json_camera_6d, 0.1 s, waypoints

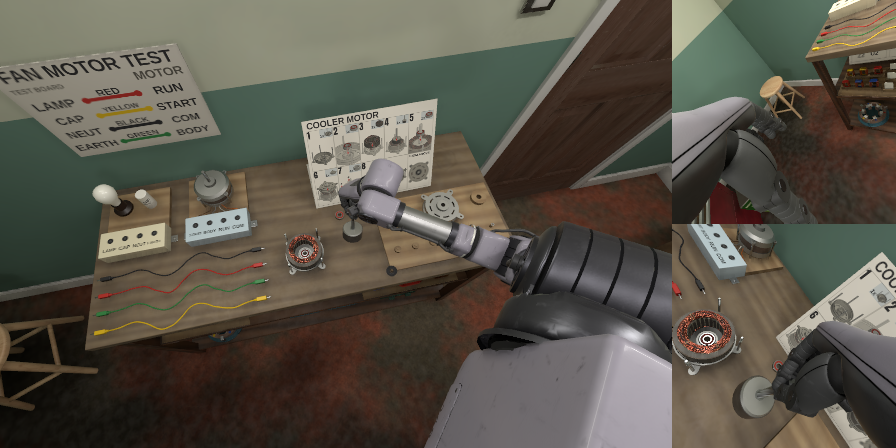R 49 -25 862, 12 62 77, -60 -57 55, 0, tips 13 42 123, 21 47 122, 5 60 126, -12 43 56, -28 40 50. L -314 637 536, 0 43 90, 91 38 -18, 96, tips 15 12 123, 26 -105 124, 5 -106 125, -16 -106 122, -40 -102 103. Base. Head -57 65. Camera 953, 0 -42 -91
{"right": {"position": [0.049, -0.025, 0.862], "rotation": [-0.790, 0.531, -0.308, -0.602, -0.574, 0.555], "gripper": 0.000, "thumb": [0.013, 0.042, 0.123], "index": [0.021, 0.047, 0.122], "middle": [0.005, 0.060, 0.126], "ring": [-0.012, 0.043, 0.056], "little": [-0.028, 0.040, 0.050]}, "left": {"position": [-0.314, 0.637, 0.536], "rotation": [0.422, -0.820, 0.386, 0.907, 0.381, -0.180], "gripper": 0.096, "thumb": [0.015, 0.012, 0.123], "index": [0.026, -0.105, 0.124], "middle": [0.005, -0.106, 0.125], "ring": [-0.016, -0.106, 0.122], "little": [-0.040, -0.102, 0.103]}, "base": [0.000, 0.000, 0.000], "head": [-0.995, 1.134]}

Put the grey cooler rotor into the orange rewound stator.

{"right": {"position": [-0.024, -0.009, 0.834], "rotation": [-0.569, 0.715, -0.407, -0.818, -0.440, 0.371], "gripper": 0.000, "thumb": [0.022, 0.078, 0.101], "index": [0.020, 0.035, 0.115], "middle": [0.005, 0.031, 0.109], "ring": [-0.012, 0.043, 0.056], "little": [-0.027, 0.040, 0.051]}, "left": {"position": [-0.314, 0.637, 0.537], "rotation": [0.426, -0.823, 0.377, 0.905, 0.385, -0.181], "gripper": 0.096, "thumb": [0.015, 0.012, 0.123], "index": [0.026, -0.105, 0.124], "middle": [0.005, -0.106, 0.125], "ring": [-0.016, -0.106, 0.122], "little": [-0.040, -0.102, 0.103]}, "base": [0.000, 0.000, 0.000], "head": [-0.995, 1.134]}
